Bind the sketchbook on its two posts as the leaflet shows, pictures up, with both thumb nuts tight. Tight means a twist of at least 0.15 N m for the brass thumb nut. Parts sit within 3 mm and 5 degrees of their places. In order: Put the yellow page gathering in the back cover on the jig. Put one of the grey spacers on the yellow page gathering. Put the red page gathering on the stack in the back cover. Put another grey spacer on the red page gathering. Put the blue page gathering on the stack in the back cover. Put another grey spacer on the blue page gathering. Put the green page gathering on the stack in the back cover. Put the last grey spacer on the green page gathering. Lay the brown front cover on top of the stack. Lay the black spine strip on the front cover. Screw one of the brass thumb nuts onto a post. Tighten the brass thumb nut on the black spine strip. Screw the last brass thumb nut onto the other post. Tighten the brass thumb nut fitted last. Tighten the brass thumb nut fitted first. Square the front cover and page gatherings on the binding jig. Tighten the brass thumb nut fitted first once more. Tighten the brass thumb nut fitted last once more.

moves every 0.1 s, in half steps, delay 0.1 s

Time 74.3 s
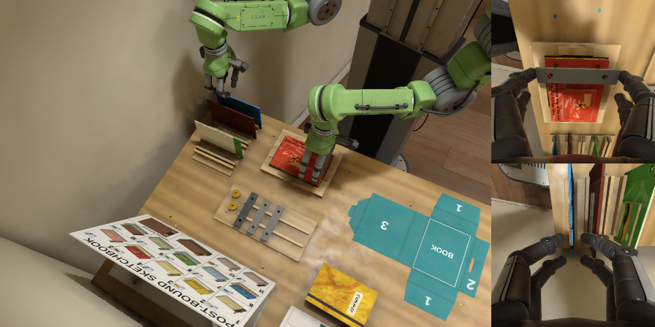C562 R461718423500600501451501413020t519482647i518517646m482518646r482482646e528677456 L527740374500600499452499412107t518567646i518444648m482428646r482572647e600694391

hold
hold
L503500501
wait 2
L501500502
hold
L501502502
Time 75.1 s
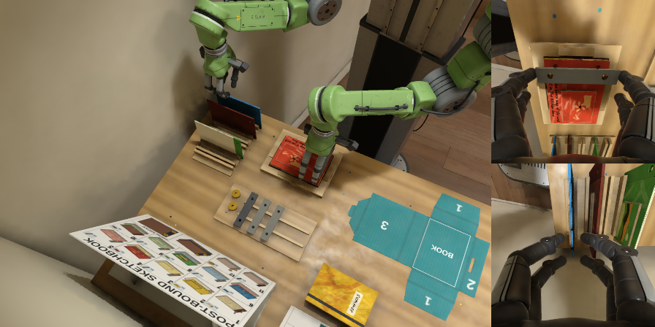C562 R461718423500600501451501413020t519482647i518517646m482518646r482482646e528677456 L527740374500600499452499412107t518567646i518444648m482428646r482572647e601694391

L501504502
L501510502
L503514501
L503518501
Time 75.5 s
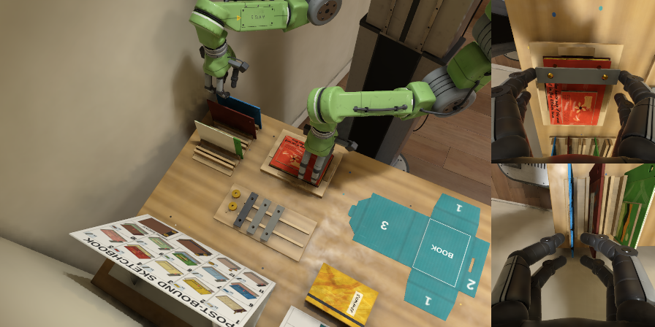C562 R461718423500600501451501413020t519482647i518517646m482518646r482482646e528677456 L527742374500600499452499412107t518567646i518444648m482428646r482572647e600694391

L501518502
L501518502
L503516501
L503510501
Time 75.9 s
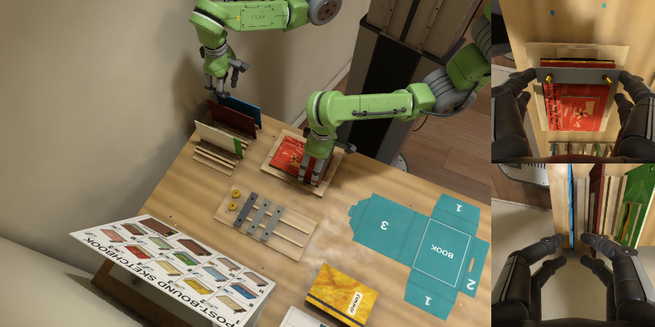C562 R461718423500600501451501413020t519482647i518517646m482518646r482482646e528677456 L527746374500600499452499412107t518567646i518444648m482428646r482572647e601695391

L502506499
hold
hold
hold
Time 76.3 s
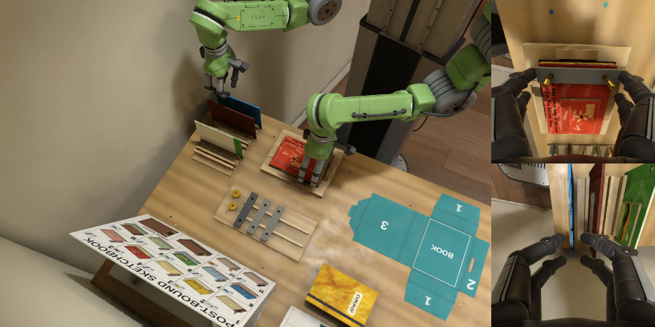C562 R461718423500600501451501413020t519482647i518517646m482518646r482482646e528677456 L527747374500600499452499412107t518567646i518444648m482428646r482572647e601695391

Lt500499500i500501500
Lt500501500i500500501
Li500499500m500499500r500501500
Lt500502500i500498500m500498500r500502500
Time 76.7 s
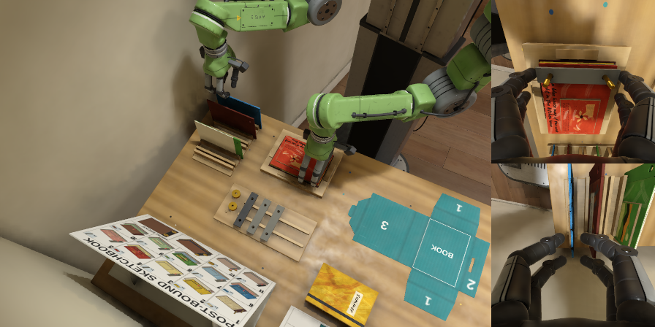C562 R461718423500600501451501413020t519482647i518517646m482518646r482482646e528677456 L527747374500600499452499412108t518568646i518444648m482428646r482572647e601695391

Lt500502500i500497500m500498500
Lt500504500i500490499
Li500487499
R503500501 Lt500501500i500489499m500501500
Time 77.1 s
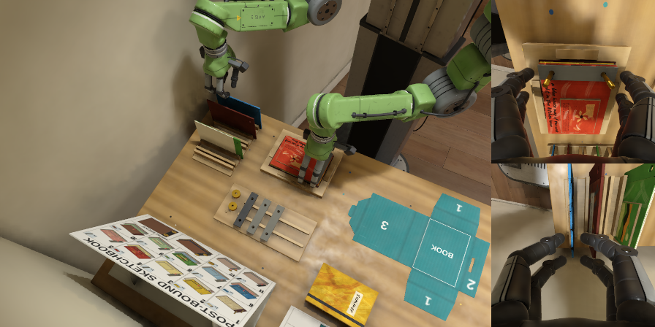C562 R461718423500600501451501413020t519482647i518517646m482518646r482482646e528677456 L527747374500600499452499412119t518572646i518437648m482426646r482574647e601695391

L501494502m500502500r500498500
Re503494501 L501484502e500486500
Re503488501 L503474501e500474500
Re505484502 L503468501e500466500
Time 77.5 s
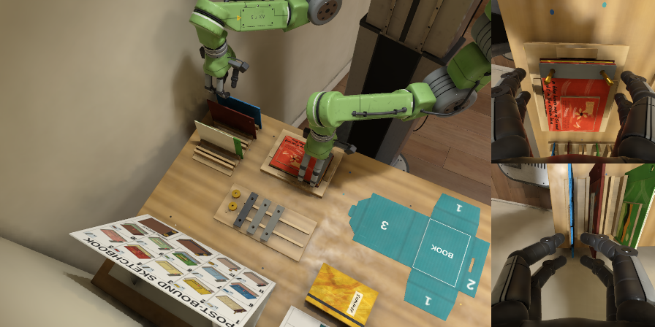C562 R461718423500600501451501413020t519482647i518517646m482518646r482482646e529677456 L527745374500600499452499412126t518572646i518428647m482428646r482572647e601694391

Re505484502 L503470501e503468501
Re505484502 L502474499e500472500
R503498501e505490502 L503482501e503482501
hold
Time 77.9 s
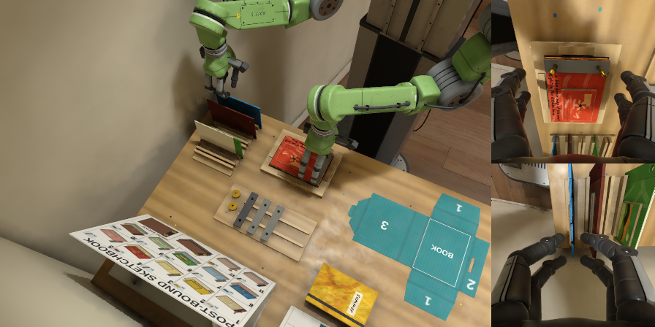C562 R461718424500600501451501413020t519482647i518517646m482518646r482482646e529673457 L527739374500600499452499412126t518572646i518428647m482428646r482572647e601688391

hold
hold
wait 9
R500504500t500501500m500499500r500501500 L500498500t500502500i500498500m500498500r500502500
R501510502t500507497i500492497m500492497r500508497 L500496500
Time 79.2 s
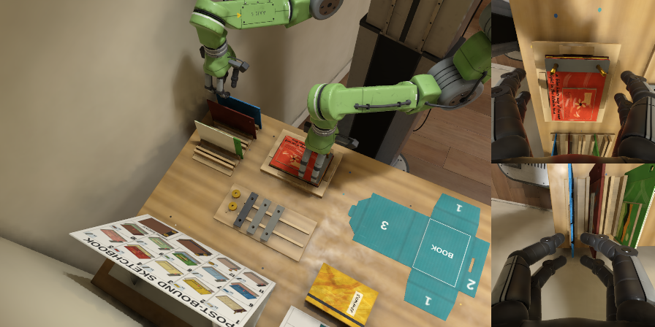C562 R461718424500600501451501413020t519482647i518517646m482518646r482482646e530673457 L527739374500600499452499412126t518572646i518428647m482428646r482572647e601687391

R501518502t500503500i500498500m500498500r500502500 L500490500
R501524502t500504498i500494498m500494498r500506498 L501486502
R501530502498500501500t500509497i500486495m500486495r500514495 L499484503
R502532504t500501500i500499500m500498500r500502500 L499482503
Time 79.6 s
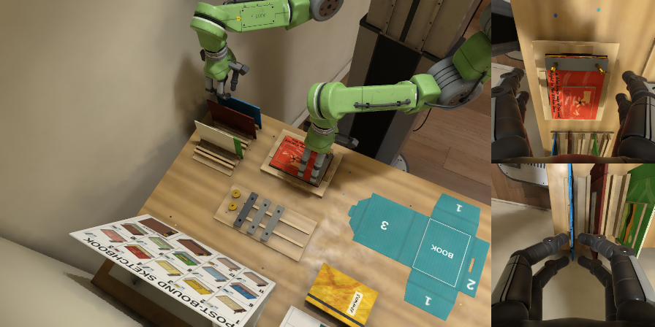C562 R461722424500600501451501413011t519486646i518513645m482513645r482487645e530674457 L527737374500600499452499412126t518574646i518426647m482426646r482574647e601687391

R499530503t500496503i500506503m500506503r500494503 L498482501
R499530503t500494503 L498482501
R502524504 L499486503
R503516503 L501490502
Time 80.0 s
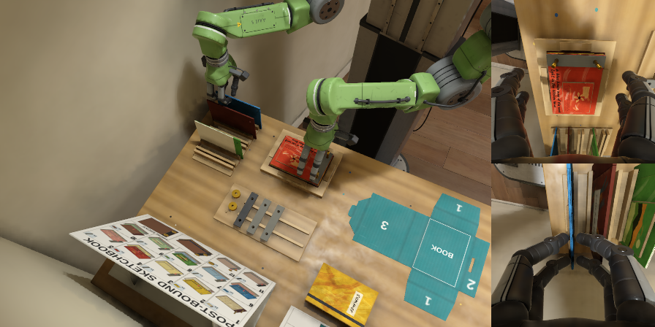C562 R460728424500600501451501413011t519486647i518513646m482513646r482487646e530677457 L526734374500600499452499412126t518574646i518426647m482426646r482574647e600686390

R503506501
hold
hold
hold
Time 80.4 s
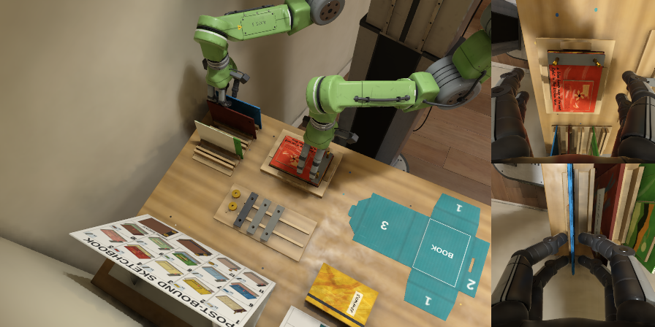C562 R461731424500600500451500413014t519485647i518515647m482515647r482485647e531678457 L526733374500600499452499412126t518574646i518426647m482426646r482574647e600686390

Rt500506500i500495500m500495500r500505500
hold
Rt500506500i500495500m500495500r500506500
Ri500495500m500494500r500506500
Rt500501500i500499500m500499500r500506500
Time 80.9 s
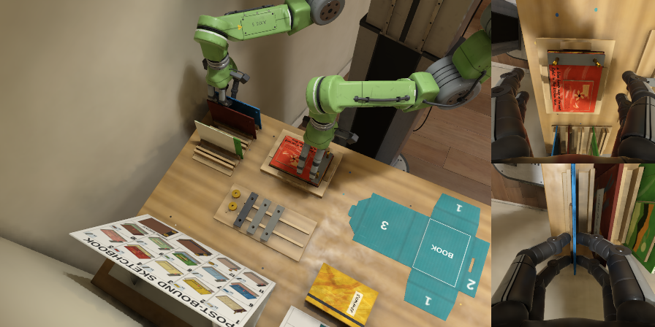C562 R461731424500600500451500413005t519490647i518511647m482511647r482490647e531678457 L526733374500600499452499412126t518574646i518426647m482426646r482574647e600686390

R503500501t500514493i500481491m500481491r500518491
Rt500526484i500465477m500465476r500534476
Rt500533476i500455463m500454462r500544462
Rt500529480i500455463r500540467
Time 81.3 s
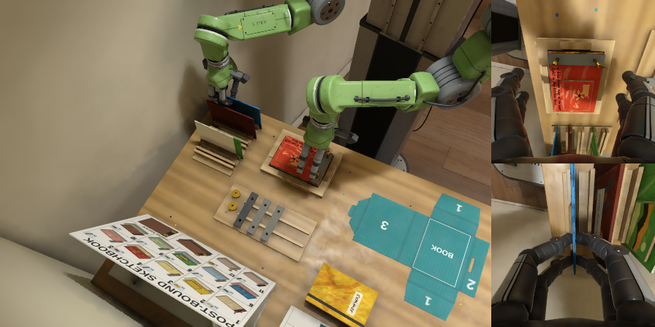C562 R461730424500600501451501413000t519495645i518509647m482509647r482495645e531678457 L526733374500600499452499412126t518574646i518426647m482426646r482574647e600686390

Rt500527482
hold
Ri500456464
hold
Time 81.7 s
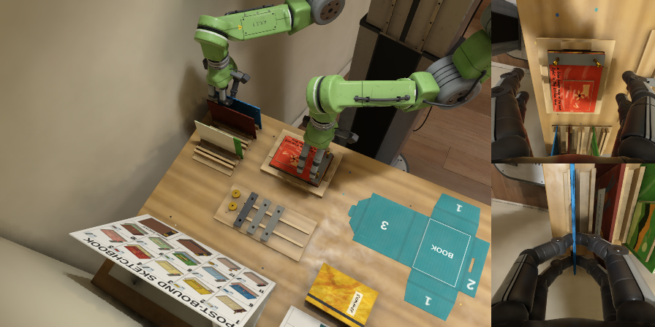C562 R461731424500600501451501413000t519497644i518508646m482508646r482495645e531678457 L526733374500600499452499412126t518574646i518426647m482426646r482574647e600686390

hold
hold
hold
R502488499 L525488487497502503500
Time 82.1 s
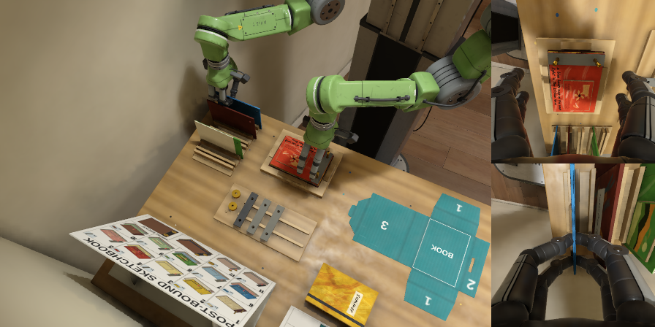C562 R461731424500600501451501413000t519497644i518508646m482508646r482495645e531678457 L526733374500600499452499412126t518574646i518426647m482426646r482574647e600686390

R502476499 L549478473493502505500
R501468497503500497500 L564474467490502506500
R501466493508500494500 L562476468490502508500
R501466482516500491500t500526483i500456463m500455462 L558478472490502506500
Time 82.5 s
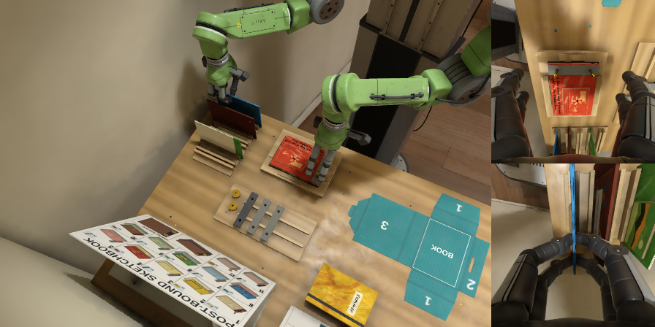C562 R461727424501600502451502413000t519497644i518508646m482508646r482495645e530676457 L533729370496600495451494413126t518574646i518426647m482426646r482574647e607685392

R503470475520500490500 L548478476490500506500
R506476472522500486500t500529480i500458466m500459466 L537480480490500506500
R511480474522500486500 L531482485490502506500
R522482476514500492500e484460483 L524482490483504511500
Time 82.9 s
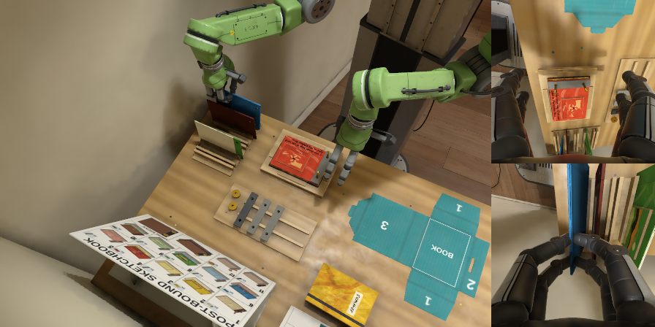C562 R462722420509598515452517414000t519495646i518507645m482506645r482494646e522671452 L543725365491599488451485414126t518574646i518426647m482426646r482574647e618683397

R536486478 L519482494476504516500
R556492473 L517482499472504520500
R571496466e527492513 L518484501472504522500
R579494461 L517484499472504522500
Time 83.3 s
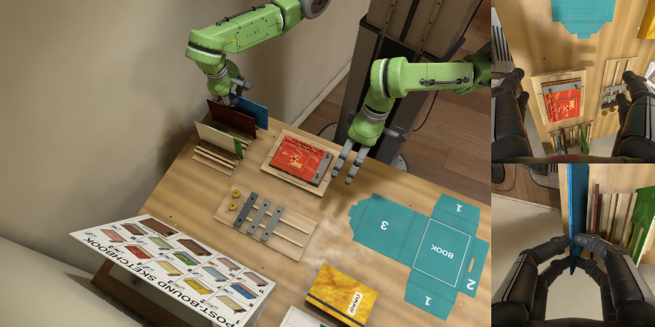C562 R468719415512597521452524416000t519495646i518507645m482506645r482494646e522666451 L546721362480595475451468419126t518574646i518426647m482426646r482574647e630681399

R580492458 L514484498472504522500
R577492457 L510486498472504522500
R573494457 L507486497472506522500
R562492461 L506488498472506520500
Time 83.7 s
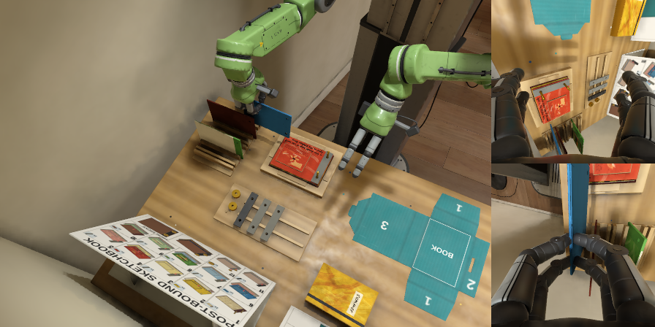C562 R484718407511597522452524415000t519495646i518507645m482506645r482494646e526665453 L549717362466584458456446428126t518574646i518426647m482426646r482574647e646676395

R548490465 L506490500472504520500
R527488461499504498500m500459467r500541466e490488480 L505492502471504523500
R506488452499508498500 L501492502471506523500
R488484444497510499500 L494492502472506522500
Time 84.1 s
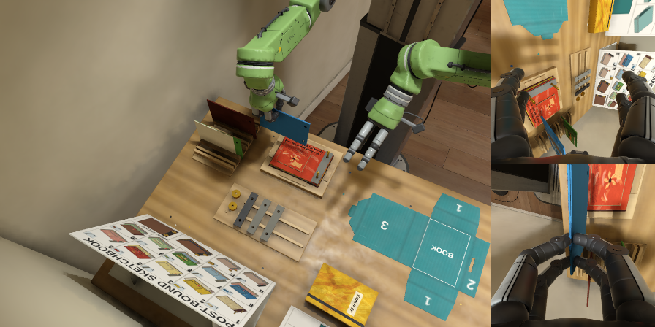C562 R495716399511597522452524416000t519495646i518507645m482506645r482494646e526664452 L550715361453568444463427443126t518574646i518426647m482426646r482574647e655671380

R477478438497512499500 L486492502472504522500
R464462435496514502500 L474494506472504522500
R455450432494514502500 L463494511472504520500
R452452437494514502500 L453494513472504520500
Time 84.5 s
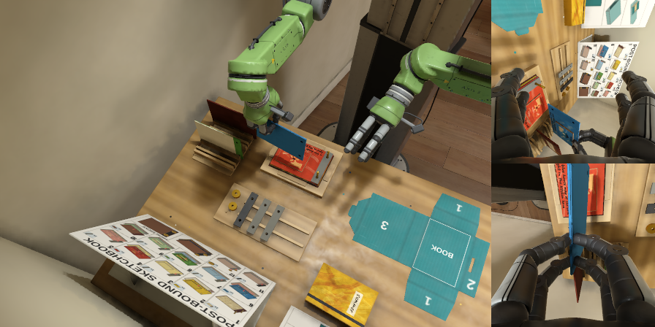C562 R491711386513597520445524420000t519495646i518507645m482506645r482494646e520661441 L547712361441547435474412460126t518574646i518426647m482426646r482574647e649671364

R452458446496514502500 L448494511472504522500
R452460453496512502500 L446496510472504522500
R451460455497512503500e463462453 L447498509474504520500
R455466458497510503500 L449500508478504516500
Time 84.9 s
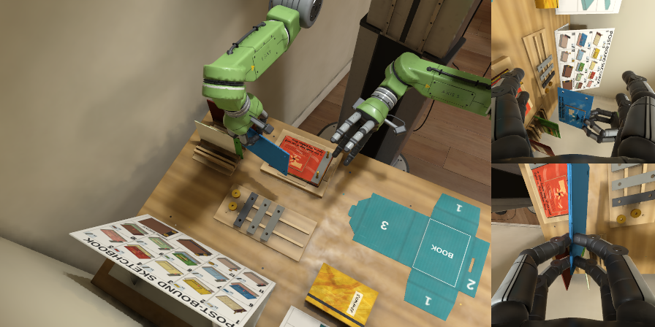C562 R481702374514598517437522425000t519495646i518507645m482506645r482494646e512654429 L536711363434524429487403479126t518574646i518426647m482426646r482574647e641677366

R462472466496510502500e472470468 L451498507485504511500e486516523
R476482480496510502500 L451498507490502508500
R488488492 L452500509492502508500
R497496499499504503500 L449500508492502506500
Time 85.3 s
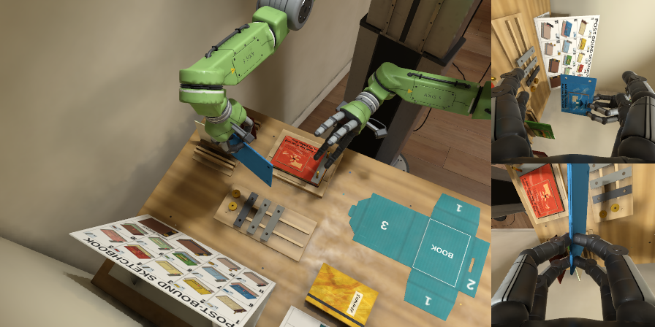C562 R473697367515598514432520430000t519495646i518507645m482506645r482494646e506648422 L526710363431510429496401491126t518574646i518426647m482426646r482574647e635682374

L448500504492502506500
R503498501498500501500i500459467m500460468r500541465 L442500502490502508500
R501498502 L442502500490502508500
L440502501492502506500
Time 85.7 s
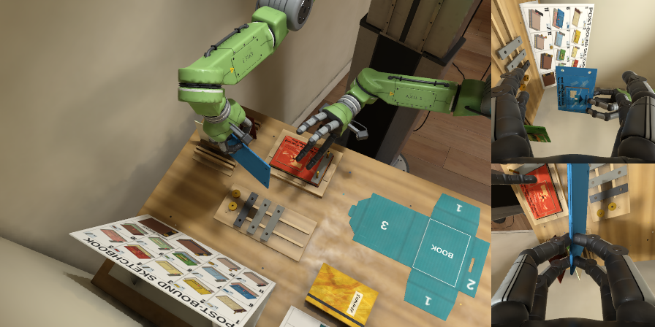C562 R472696366514598514430519431000t519495646i518507645m482506645r482494646e506648422 L514710364430501429501400497126t518574646i518426647m482426646r482574647e627687381

L438500502492502506500
L436500503492502506500
L440500501492502506500
L461500501495502504500
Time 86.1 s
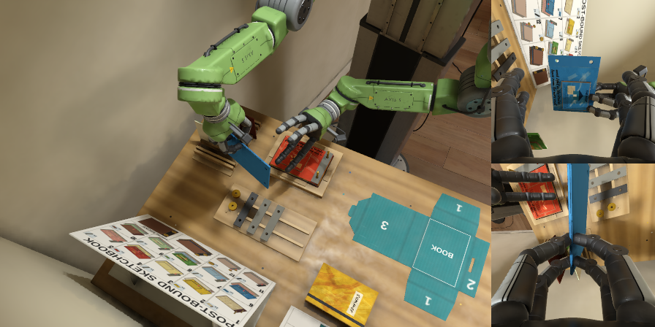C562 R472696366514598513430519431000t519495646i518507645m482506645r482494646e506648422 L501710364429493430505400504126t518574646i518426647m482426646r482574647e616690387

hold
L501500502
hold
hold
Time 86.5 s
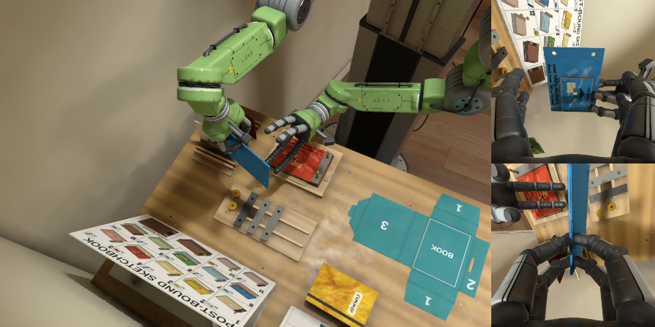C562 R472696366514598513430519431000t519495646i518507645m482506645r482494646e506648422 L496711364429491430507400506126t518574646i518426647m482426646r482574647e611690389

hold
L499498498t500497501i500503501m500504501r500497501
L495498493t500493502i500509503m500510503r500491503
L488496488t500498501i500502501m500502501r500498501
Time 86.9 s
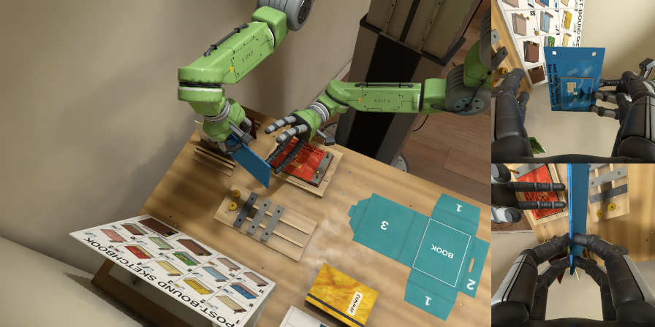C562 R472696366514598513430519431000t519495646i518507645m482506645r482494646e506648422 L496711364429491430507400506126t518573646i518427647m482427647r482573647e611690389

L484496483499500503500t500501499i500499499m500498499r500501499
Rm500460469r500542464 L481496480t500503499
L480496478
L478494479
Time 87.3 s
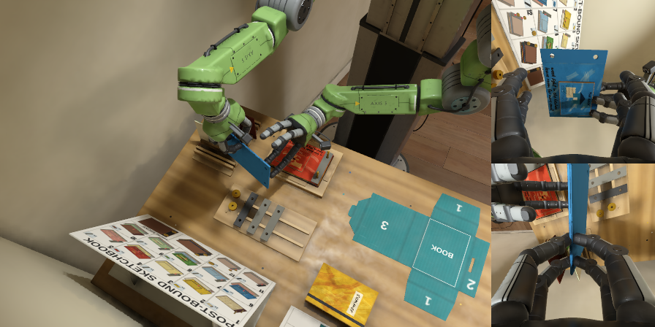C562 R472696366514598513430519431000t519495646i518507645m482506645r482494646e506648422 L493710360429490431508401507126t518571647i518429647m482429647r482571647e609691390

L480494478498500501500
L482496477499502503500i500499500
L483496479
L488498486
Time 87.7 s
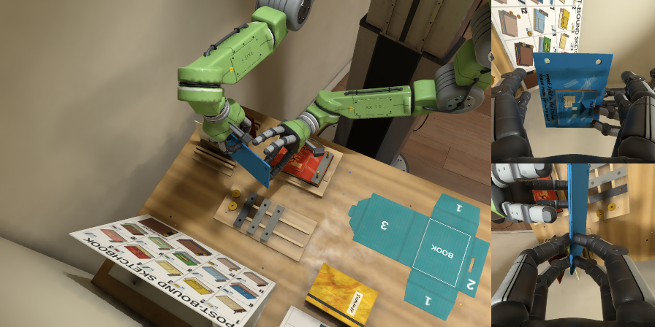C562 R472696366514598513430519431000t519495646i518507645m482506645r482494646e506648422 L488709355429488431509401507126t518572647i518428647m482428647r482572647e605691391

L492498490
hold
hold
hold
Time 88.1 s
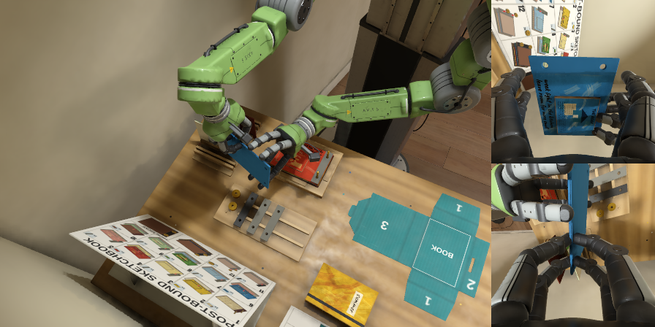C562 R472696366514598513430519431000t519495646i518507645m482506645r482494646e506648422 L486709353428488431509401507126t518572647i518428647m482428647r482572647e604691391

Lt500495500i500505500m500505500r500496500
hold
Lt500496500i500504500m500505500r500496500
Lt500497500i500504500m500504500r500496500
Li500504500m500505500
Lt500497500i500504500m500504500r500496500
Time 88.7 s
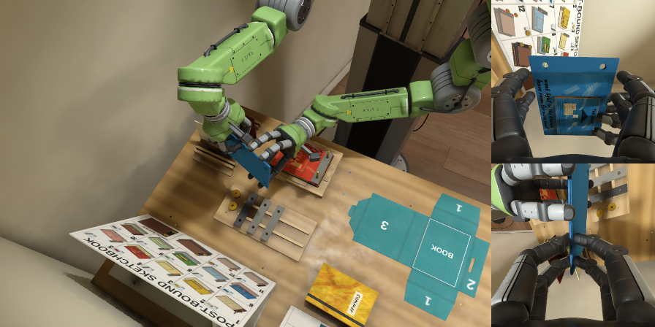C562 R472696366514598513430519431000t519495646i518507645m482506645r482494646e506648422 L486709353428489431509401507115t518566647i518435647m482436647r482565647e604691391

Lt500497500i500504500m500504500
Lt500497500i500504500m500504500r500497500
Lt500497500m500499500r500497500
Lt500498500i500499500m500499500r500501500
Lt500496501i500507501m500509501r500493501
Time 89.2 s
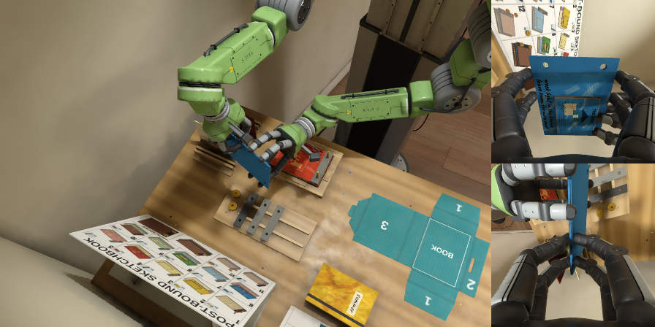C562 R472696366514598513431519431000t519495646i518507645m482506645r482494646e506648422 L486709353428488431509401507107t518562647i518439647m482438647r482562647e604691391

Rm500460470r500542463 Lt500491502i500517502m500519502r500484502
Lt500486501i500525501m500525501r500477501
Lt500486501i500523501m500523501
Lt500486501i500521501r500478502
Rt500516491i500476486m500477487r500525484
Rt500499500i500499500m500499500r500501500
Ri500501500m500501500r500499500
Rt500499500i500502500m500502500r500499500
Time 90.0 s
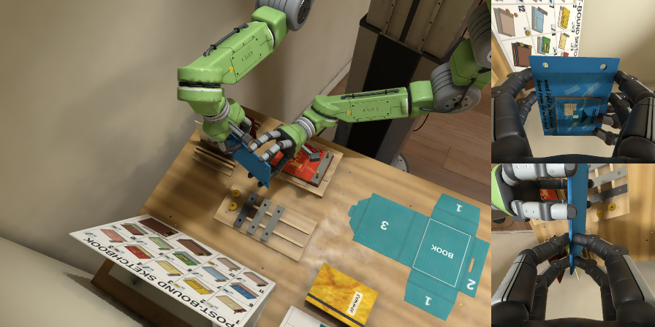C562 R472696366514598513431519431000t519492646i518507646m482507645r482493646e506648422 L486709353428488431509401507103t518561647i518441647m482441647r482560647e604691391

Rt500499499m500502499r500498499
Ri500502500m500502500r500497500
Rt500491500i500509500m500510501r500490500
Ri500511501
Ri500507501m500506501
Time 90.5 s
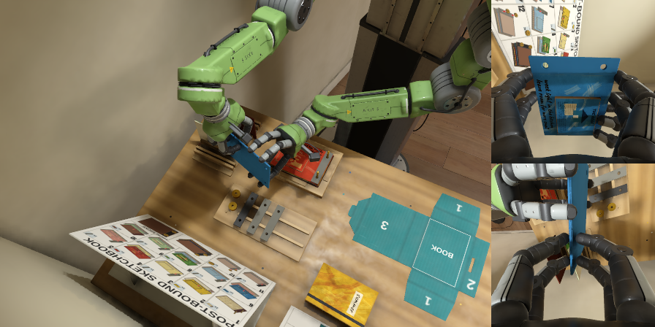C562 R472696366514598513430519431012t519486646i518514645m482514646r482487646e506648422 L486709353428488431509401507103t518561647i518441647m482441647r482561647e604691391

Ri500502501r500497501
Rm500501500
Rm500501500
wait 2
R501498502e500490500 L504502498e500502500
R500498504 L507508497
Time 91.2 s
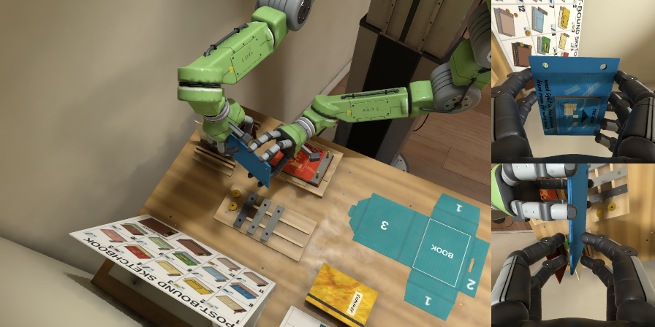C562 R472696366514598513430519431020t519482646i518518647m482518646r482482647e506648422 L486709353428488431509401507103t518561647i518441647m482441647r482561647e604691391

R497498508 L513514490
R493498509 L519520483
R491496510 L522522486505498496500
R491496510 L524520496511496491500
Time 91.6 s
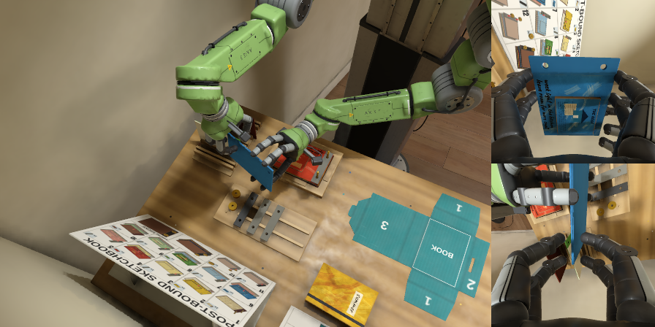C562 R471696367514598513430519431020t519482646i518518647m482518646r482482647e506647423 L488712351428488431509401507103t518561647i518441647m482441647r482561647e605691391

R489500515500498500500 L525510507520496485500
R486504519499496503500 L524506516525496481500
R485504521497494503500 L523502519526496480500
R485502521495492504500 L522502517526496480500
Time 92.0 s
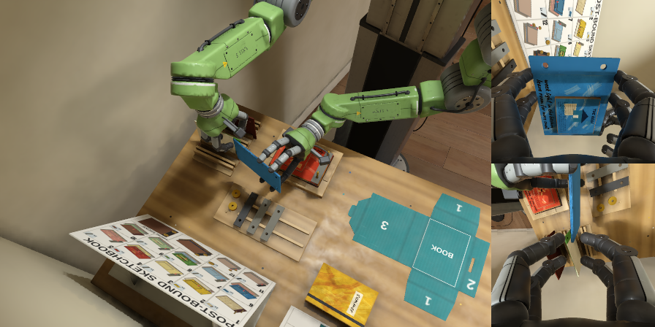C562 R468697370513598513431519430020t519482646i518518647m482518646r482482647e506647424 L493715351430504429500400495103t518561647i518441647m482441647r482561647e610691391

R483504522495492504500 L521500515526496480500
R481506523495492504500 L522502517528496480500
R481508523497492503500 L522502517528496480500
R481506523497492503500 L520502518526496478500
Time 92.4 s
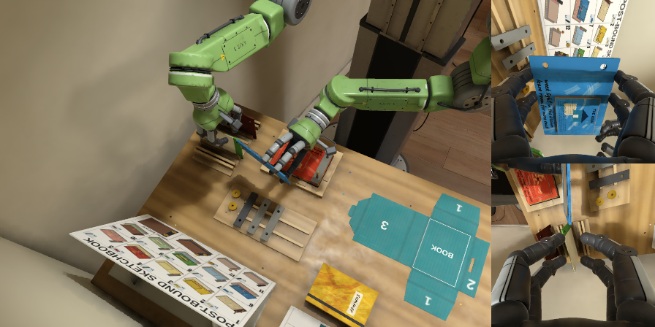C562 R464698374510599510435514426020t519482646i518518647m482518646r482482647e506649428 L497717354434527430487404476103t518561647i518441647m482441647r482561647e614689390

R481506523497494503500 L520502518526496478500
R481504523495494504500 L522504517526496480500
R481506523495492504500 L523502514526494480500
R480506524497492503500 L523502514528494480500
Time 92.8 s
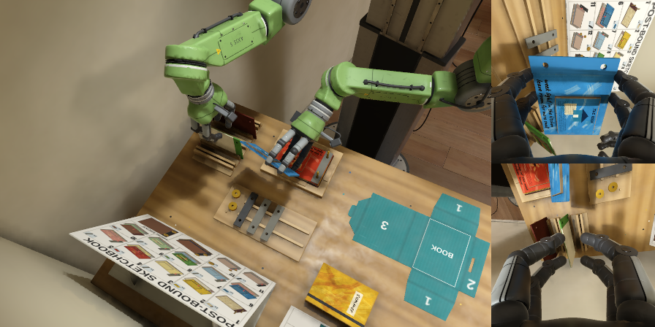C562 R460699378508599508438511422020t519482646i518518647m482518646r482482647e507651431 L501718358441549435474413458103t518561647i518441647m482441647r482560647e615688390

R480506524497492503500 L524504516528496478500
R480506524497492503500 L524504516526496478500
R481506523495492504500 L524504516526496478500
R481506523495492504500 L523504514526494480500
